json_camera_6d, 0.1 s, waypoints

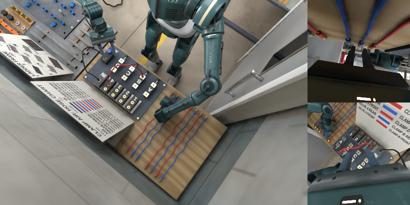R -220 -236 984, 17 73 66, -96 28 -6, 43. L 140 -30 1203, 49 -48 73, -79 -60 13, 22. Base. Camera 1208, 0 -19 -98
{"right": {"position": [-0.220, -0.236, 0.984], "rotation": [0.230, 0.620, -0.750, -0.957, 0.282, -0.060], "gripper": 0.043}, "left": {"position": [0.140, -0.030, 1.203], "rotation": [-0.377, 0.634, 0.675, -0.787, -0.604, 0.127], "gripper": 0.022}, "base": [0.000, 0.000, 0.000]}

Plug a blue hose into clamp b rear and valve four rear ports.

{"right": {"position": [-0.220, -0.236, 0.984], "rotation": [0.230, 0.620, -0.750, -0.957, 0.282, -0.060], "gripper": 0.043}, "left": {"position": [0.140, -0.028, 1.214], "rotation": [-0.377, 0.634, 0.675, -0.787, -0.604, 0.128], "gripper": 0.022}, "base": [0.000, 0.000, 0.000]}
